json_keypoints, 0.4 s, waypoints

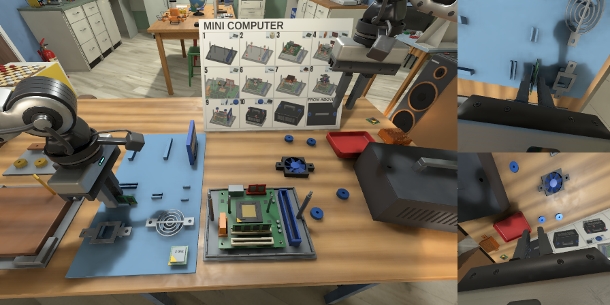R 480 -300 147, 0 0 -100, 27 96 0, 17. L 361 204 29, 0 0 -100, -100 9 0, 16. Base. Head -6 45. Camera 121 -8 370, 71 -7 -70, -10 -100 0
{"right": {"points": [480.0, -300.1, 267.4, 475.1, -317.6, 147.3, 484.9, -282.1, 147.4]}, "left": {"points": [361.3, 204.0, 149.0, 343.5, 205.9, 29.1, 379.1, 202.8, 29.0]}, "base": [0.0, 0.0, 0.000], "head": [-0.098, 0.778]}

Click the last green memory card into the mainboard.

{"right": {"points": [479.9, -300.0, 267.5, 474.9, -317.8, 147.6, 484.7, -282.4, 147.5]}, "left": {"points": [362.8, 204.1, 149.6, 351.6, 205.0, 29.7, 371.5, 203.3, 29.5]}, "head": [-0.102, 0.778]}
